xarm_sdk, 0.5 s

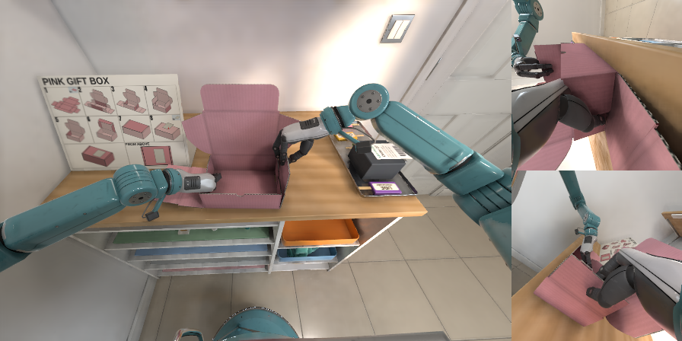R 495 -92 127, 3 29 -96, 8 95 29, 0, tips 15 34 122, 21 45 124, 3 47 123. L 521 129 20, 72 -4 -69, 5 100 0, 0, tips 12 -39 124, 21 -50 125, 2 -51 124. Base. Camera 165 -4 453, 67 -3 -74, -4 -100 0
right.set_servo_cartesian([495.5, -92.2, 127.1, 163.2, 0.1, 175.4])
right.set_gripper_position(0)
right.move_thumb(15.2, 34.1, 122.0)
right.move_index(20.9, 45.3, 123.9)
right.move_middle(3.1, 46.7, 123.2)
left.set_servo_cartesian([521.4, 128.9, 20.3, -179.6, 46.4, 177.5])
left.set_gripper_position(0)
left.move_thumb(12.3, -38.7, 123.6)
left.move_index(21.4, -50.0, 125.0)
left.move_middle(1.6, -50.8, 124.2)
base.move(0.0, 0.0, 0.0)

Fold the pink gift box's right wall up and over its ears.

right.set_servo_cartesian([496.1, -93.4, 122.5, 161.3, -0.2, 174.0])
right.move_thumb(15.3, 32.3, 122.4)
right.move_index(20.8, 46.5, 124.0)
right.move_middle(3.1, 48.4, 123.4)
left.set_servo_cartesian([520.1, 131.6, 7.6, -180.0, 47.2, 177.0])
left.move_thumb(19.5, -71.1, 106.9)
left.move_index(18.4, -29.1, 113.8)
left.move_middle(4.4, -41.0, 119.1)
base.move(-0.1, -0.2, 0.0)
